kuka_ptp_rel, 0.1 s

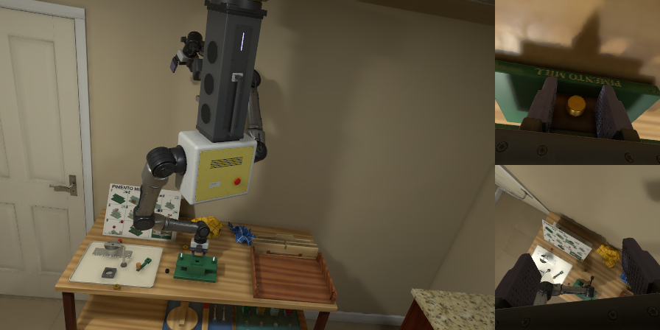R joints 142 14 -85 78 -75 100 58, 450 -10 997, 58 5 -81, 14 -99 4, 94. L joints 22 8 -106 86 29 -77 -115, 101 -29 48, -14 9 -99, -54 -84 0, 46. Torso joints 774. Base. Camera -1155 710 1315, 72 -55 -42, -54 -82 16

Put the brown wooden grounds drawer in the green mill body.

R: PTP_REL {A1 -0.01, A2 0.01, A3 0.01, A4 0.05, A5 0.02, A6 -0.01, A7 0.05}
L: PTP_REL {A1 0.43, A2 0.13, A3 0.21, A4 1.30, A5 0.33, A6 -1.08, A7 0.27}
